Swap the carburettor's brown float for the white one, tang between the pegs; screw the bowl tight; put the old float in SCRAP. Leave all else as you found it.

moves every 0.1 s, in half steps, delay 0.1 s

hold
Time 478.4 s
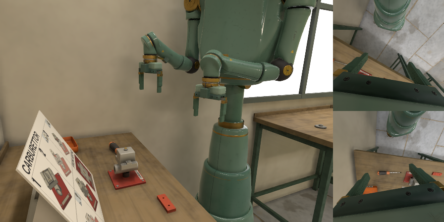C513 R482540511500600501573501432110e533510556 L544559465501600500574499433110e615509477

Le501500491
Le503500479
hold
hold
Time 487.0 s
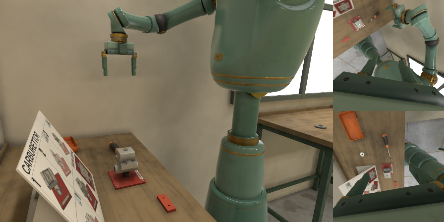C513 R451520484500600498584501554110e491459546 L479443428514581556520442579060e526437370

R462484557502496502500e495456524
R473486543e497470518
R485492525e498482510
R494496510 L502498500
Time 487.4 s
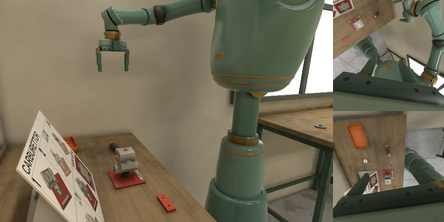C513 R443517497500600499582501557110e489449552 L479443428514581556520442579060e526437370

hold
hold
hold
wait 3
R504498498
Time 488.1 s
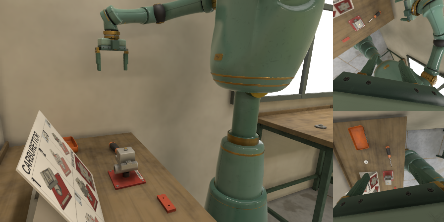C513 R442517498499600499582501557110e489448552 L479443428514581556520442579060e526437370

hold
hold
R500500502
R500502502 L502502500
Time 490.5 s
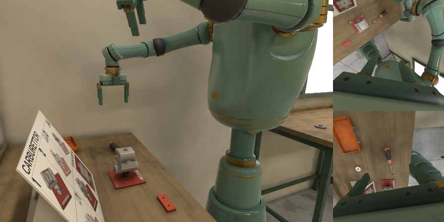C513 R442555498499600500582501557110e490488552 L479481428514581556520442579060e527471366

R500540500e498546500 L500540500e498542498
R502540500e498542500 L502540500e498540498
R502534500e498538502 L502534500e498536496
R502536500e496540502 L502536500e498536496
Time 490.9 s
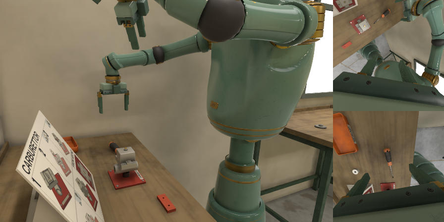C513 R442564498499600500582501557110e489498553 L479491427514581556520442579060e527480365

R502538500e496542502 L502538500e496538496
R500540500e496544502 L500540500e496540496
R500542500e496544502 L500540500e496542496
R502540500e496544502 L502540500e496542496
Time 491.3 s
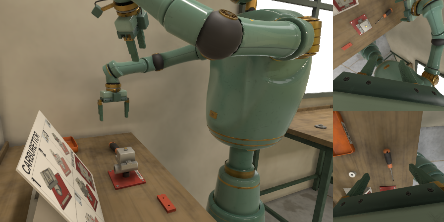C513 R442573498499600500582501557110e489507553 L479499427514581556520442579060e526489364

R502538500e496542502 L502538500e496540496
R500538502e496542502 L500538500e496538496
R500540502e496542502 L500540500e496540496
R502538500e496540502 L502538500e496538494
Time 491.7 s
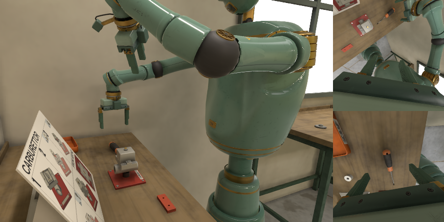C513 R442582498499600500582501557110e488517554 L479508427514581556520442579060e525498363

R502536500e494540502 L502536500e496536494
R500536500e494540502 L502536500e494538494
R500538500e494542502 L502538502e494540494
R500536500e494542504 L500536502e494538494
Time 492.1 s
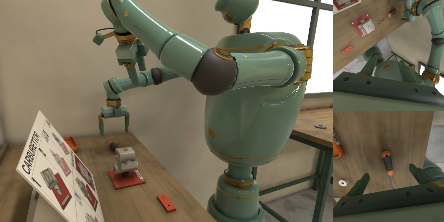C513 R442591498499600500582501557110e487526555 L479517427514581556519442579060e524507362

R502532500e494540504 L502532500e494534494
R502524500e494534504 L502526500e494530494
R500516500e494524504 L502518500e496520496
R500510500e496514502 L502510500e498510496
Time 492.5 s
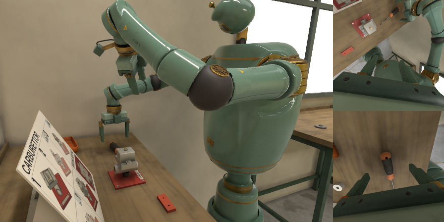C513 R442597498499600500582501557110e486534556 L479524428514581556520442579060e523514361

Re500506500 Le500504498
hold
hold
hold
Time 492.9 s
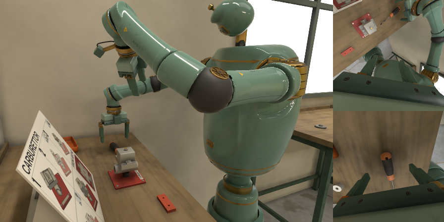C513 R442598498499600499582501557110e486536556 L479524427514581556520442579060e523515360

L502500500
R502500500500500500494
R504504498
R504512498502500502467
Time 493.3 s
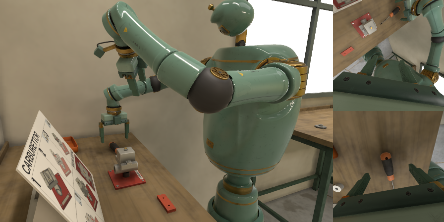C513 R442598498499600499582501557104e486536556 L479524427514581556520442579060e523516360

R502522496502502502500
R502530496500502500500
R502532498
R502530500
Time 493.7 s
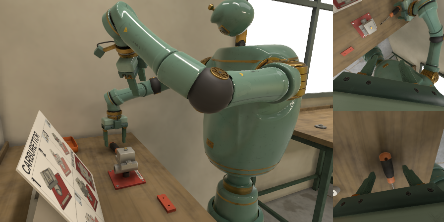C513 R442604497499600500583501556076e486539555 L479524427514581556520442579060e523516360

R502526500
R500524500
R500518500
R500510500
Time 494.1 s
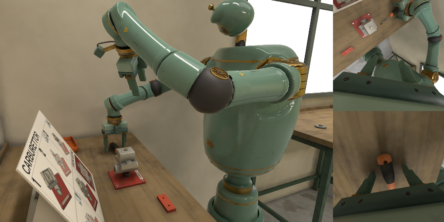C513 R442610497499600500583501556076e487542554 L479524427514581556520442579060e523516360

hold
R502500500
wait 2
R500500500500500500460
R500500500500500500460
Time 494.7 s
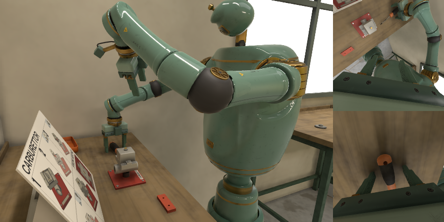C513 R442610497499600500583501556076e487542554 L479524427514581556520442579060e523516360

R502498500500500500460
R502498500500500500460
hold
hold
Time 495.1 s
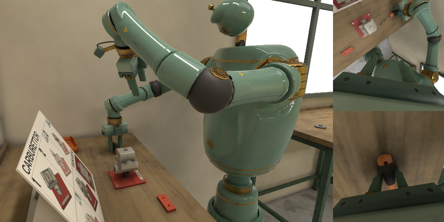C513 R442610497499600500583501556033e487542554 L479524427514581556520442579060e523516360

hold
R500492500
R500480500
R502466500
R504452498498496500500
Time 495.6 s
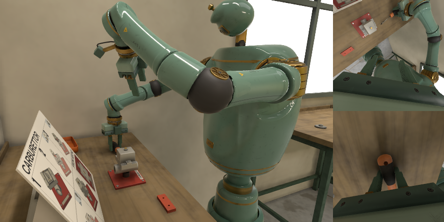C513 R442609497499600500583501556033e487542554 L479524427514581556520442579060e523516360

R506438490494486502500
R511430482490474504500 L500500500
R517426471486462506500
R521422465482450509500 L502500500498500500500
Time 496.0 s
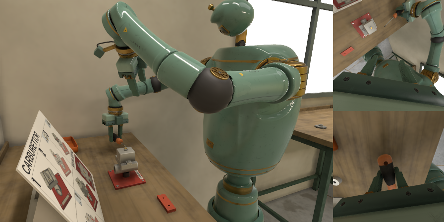C513 R444596495497600496576505565033e486536557 L479524427514581556520442579060e523516360

R525422461480442511500
R525422457480438515500
R526424455479438519500
R530430453479438521500
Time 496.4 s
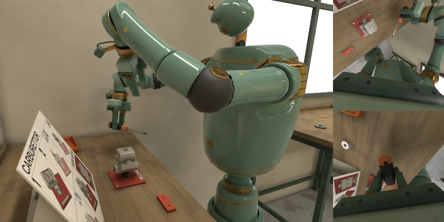C513 R449579486493598480541522589033e487533561 L479524427514582556519443579060e523515360

R536438445481440525500
R540446439481442529500
R544454432483442531500
R548458428483442533500 L500500498
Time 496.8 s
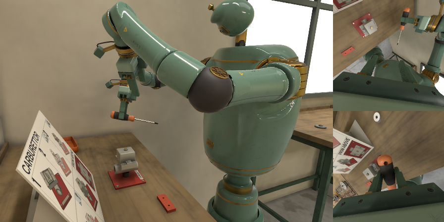C513 R456564474488591461491538592033e487533561 L479524427514582556519443579060e523515360

R548458428483444535500
R548458428483446539500
R548460428483448541500
R548458430485450543500
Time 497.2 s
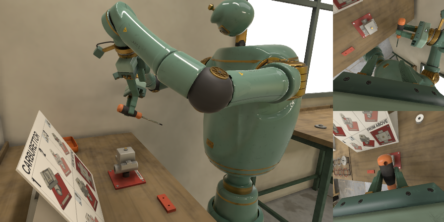C513 R467555458484582445443538573033e485537555 L479525427514582556519443579060e523515360

R548458430486452547500
R546460432486456547500
R542464441487462540500
R534470451491468534500e496518456
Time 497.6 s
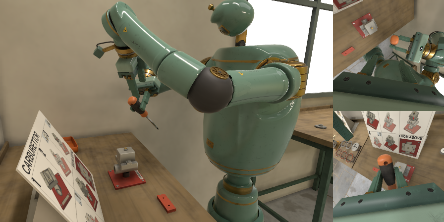C513 R477546442481569430411518542033e483541545 L479525427514582556519443580060e523515360

R525478465493478526500
R515486479495488516500
R508492492
hold
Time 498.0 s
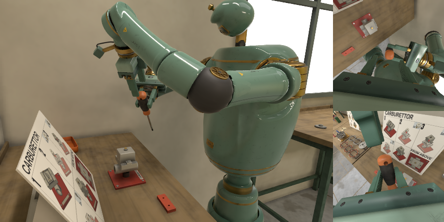C513 R482542434480561424403500525033e482544538 L479525427514582556519443579060e523515360

hold
hold
hold
L504508506
L504518512
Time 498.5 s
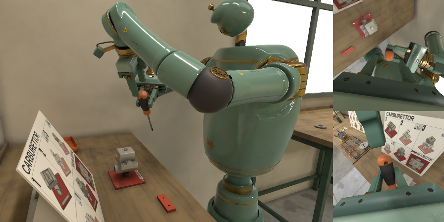C513 R482541434481561423403500525033e482544538 L479525427514582556520443580060e523515360

L507534524
L507546534
L509550536
L511546534
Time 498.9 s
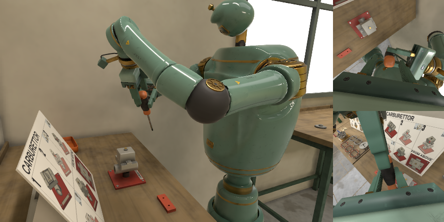C513 R482541434481561423403500525033e482544538 L480533433514582556519443580060e522521362

L509538526
L507528518
L506518512
L504510508
